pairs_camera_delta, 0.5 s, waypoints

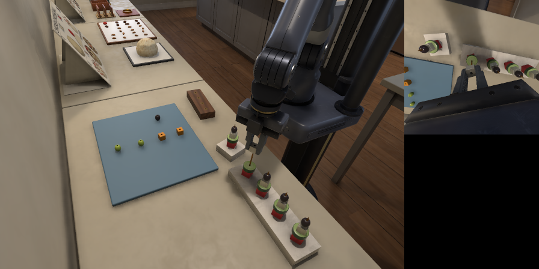R 137 33 652, -5 75 66, 81 42 -41, 19. Base. Camera 590, 5 -75 -66

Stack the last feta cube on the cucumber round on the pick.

position x=-1 y=+3 z=+3 grip=-4
